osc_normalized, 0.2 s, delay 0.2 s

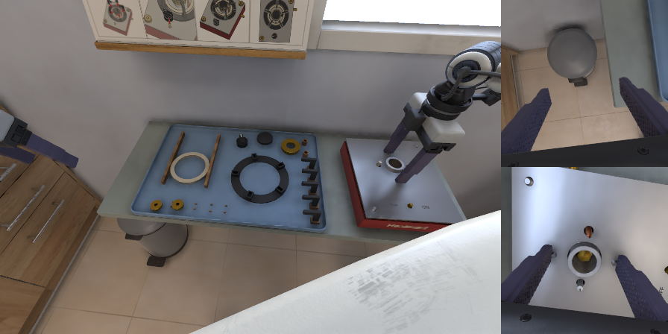R 351 -503 75, 0 0 -100, -91 41 0, 87. L 591 285 144, 28 -13 -95, -44 -90 0, 93. Base. Head -20 52. Camera 141 -26 519, 58 -21 -79, -34 -94 0

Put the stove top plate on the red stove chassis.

[-0.003, 0.001, -0.017, 0.000, 0.000, 0.000, -0.21, 0.000, 0.000, 0.000, 0.000, 0.000, 0.000, -0.46, 0.000, 0.000, 0.000, 0.000, 0.000]
